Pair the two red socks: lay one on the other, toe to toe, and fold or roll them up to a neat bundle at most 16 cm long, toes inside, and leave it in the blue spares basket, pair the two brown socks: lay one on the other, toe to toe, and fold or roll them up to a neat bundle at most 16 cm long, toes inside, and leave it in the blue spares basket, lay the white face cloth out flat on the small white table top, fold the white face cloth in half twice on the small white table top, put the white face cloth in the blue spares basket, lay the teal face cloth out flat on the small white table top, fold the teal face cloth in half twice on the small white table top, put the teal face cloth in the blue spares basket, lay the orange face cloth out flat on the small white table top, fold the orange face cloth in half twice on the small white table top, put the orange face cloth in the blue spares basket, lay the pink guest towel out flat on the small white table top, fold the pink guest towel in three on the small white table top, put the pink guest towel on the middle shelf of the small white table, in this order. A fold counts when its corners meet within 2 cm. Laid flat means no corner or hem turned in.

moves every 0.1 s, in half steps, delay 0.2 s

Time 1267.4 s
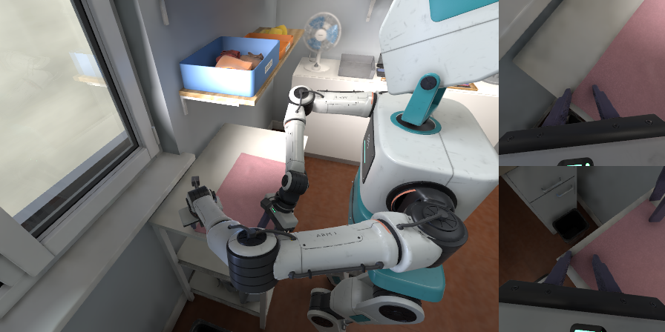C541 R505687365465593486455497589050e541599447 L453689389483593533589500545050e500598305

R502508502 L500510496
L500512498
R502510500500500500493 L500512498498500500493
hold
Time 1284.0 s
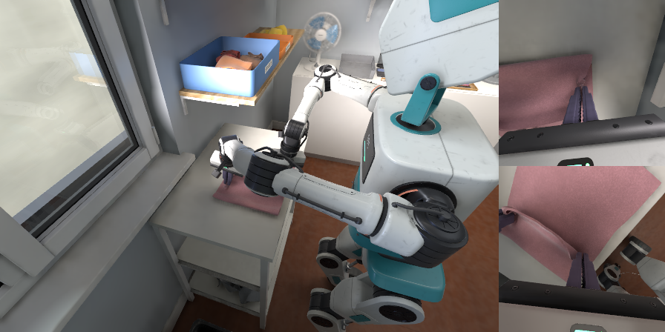C541 R524682426484598486598517512003e574599494 L472685436490594533406480528005e508593351

L498500500
hold
hold
hold
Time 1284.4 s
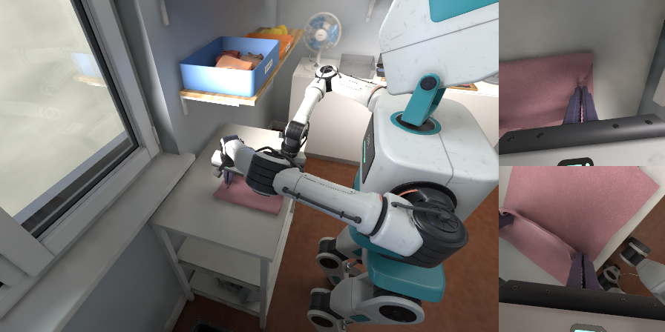C541 R525684428484598487598517512003e575600495 L472685437490594533406480528005e508593352

hold
R500502500500490502500
R500502498500480504500
R502502498501474506500
R502502500501470508500
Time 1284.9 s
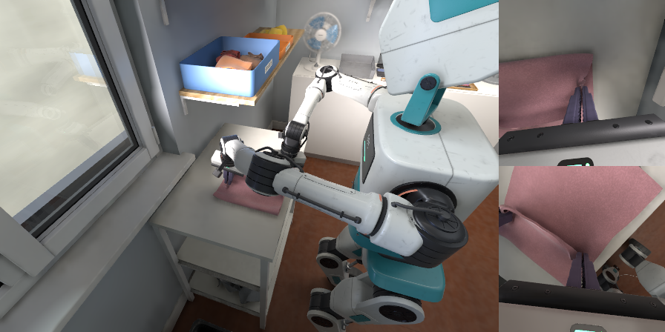C541 R524684428484598486597519517003e575600495 L472685437490594533406480528005e508594352

R502502502501466510500
R504502502501464510500
R502502502501466510500e517492510
R502500502501466510500
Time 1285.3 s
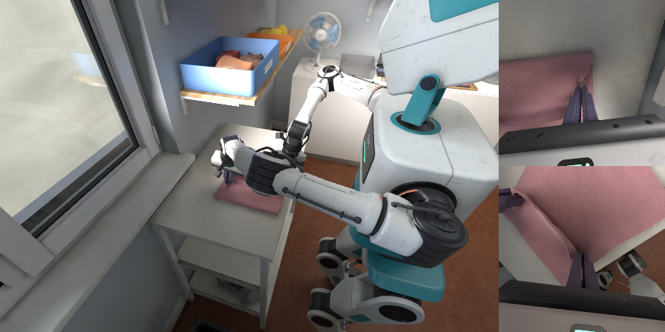C541 R524684428480597483589525539003e578600497 L472685437490594533406480528005e508594352

R502500502501466510500
R500500502501466510500
R498500502501466510500
R498498502501466512500
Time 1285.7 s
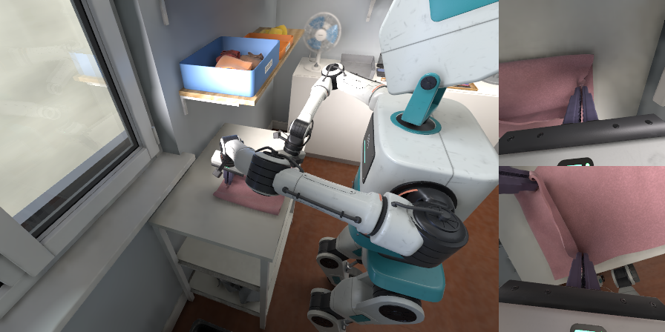C541 R524684428477595479574531559003e582599499 L472685437490594533406480528005e508593352

R498498502501466512500
R496500504503466512500
R494500501503466512500
R494498499501468512500e510490505
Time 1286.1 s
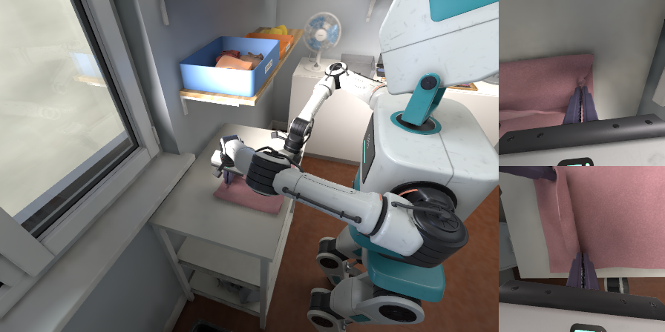C541 R522684429474593473551536578003e587599501 L472685437490594533406480528005e508593352

R496498500500468514500
R496498498502468514500
R498498496502468514500
R500498496500468514500
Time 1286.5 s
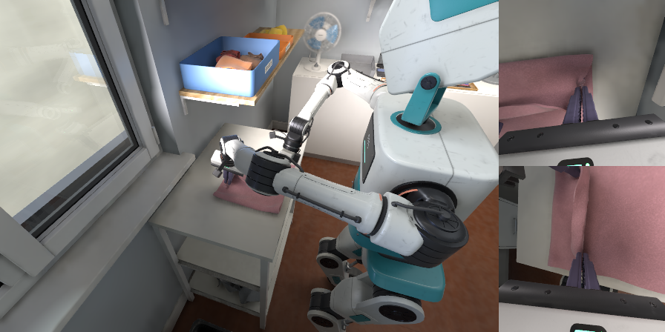C541 R521683428472591469529539587003e589598502 L472685437490594533406480528005e508593352

R500498496500468514500
R499498494500468514500
R501498494500468514500
R502498496502468516500
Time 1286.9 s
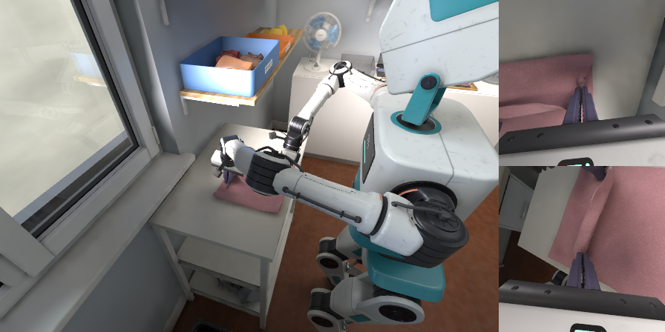C541 R521683427471588463503540592003e592599503 L472685437490594533406480528005e508593352

R502498496502468516500
R500498496500468516500
R500498496500470516500
R502498496500470516500e508500503
